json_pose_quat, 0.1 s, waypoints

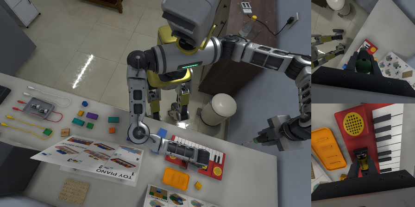R 489 -53 47, 0 0 -100, -82 58 0, 24. L 487 177 353, 0 0 -100, 98 -18 0, 33. Base. Camera 478 -294 937, -37 16 -92, 27 96 6
{"right": {"position": [0.489, -0.053, 0.047], "rotation": [0.000, -0.461, 0.888, 0.001], "gripper": 0.024}, "left": {"position": [0.487, 0.177, 0.353], "rotation": [0.003, -0.768, -0.641, 0.000], "gripper": 0.033}, "base": [0.000, 0.000, 0.000]}

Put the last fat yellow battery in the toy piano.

{"right": {"position": [0.490, -0.056, 0.045], "rotation": [-0.001, -0.460, 0.888, 0.001], "gripper": 0.000}, "left": {"position": [0.488, 0.177, 0.352], "rotation": [0.001, -0.769, -0.639, 0.000], "gripper": 0.023}}
